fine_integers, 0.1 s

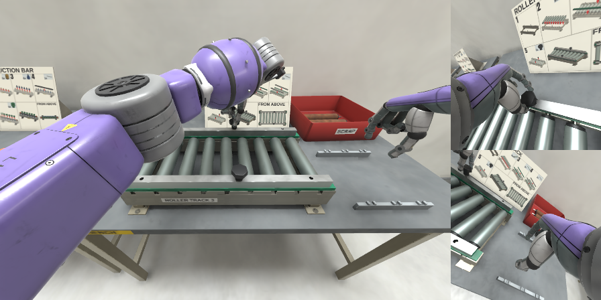R 482 -357 1002, 0 0 -100, 100 0 0, 36, tips 15 12 124, 15 82 126, 7 44 74, -10 41 66. L 684 -31 952, 0 0 -100, -76 -65 0, 12, tips 0 -28 124, 31 -64 126, 6 -44 70, -10 -42 61. Base. Head 0 39. Camera 202 0 1204, 78 0 -63, 0 -100 0
48166,-35737,100217,-22189,-22216,10,3589,1488,1179,12418,1536,8163,12564,661,4373,7406,-1013,4066,6569,68434,-3095,95201,28490,-13205,68,1177,-44,-2762,12414,3114,-6448,12553,648,-4429,6989,-1007,-4215,6144,0,0,0,7,6784

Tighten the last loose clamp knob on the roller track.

48138,-35701,100218,-22190,-22219,12,3610,1455,1119,12414,1540,8147,12486,662,4375,7416,-1015,4065,6578,68437,-3018,95213,28496,-13212,70,1251,-544,-2562,12414,3514,-6548,12553,646,-4429,6955,-1005,-4214,6153,5,-4,2,7,6782
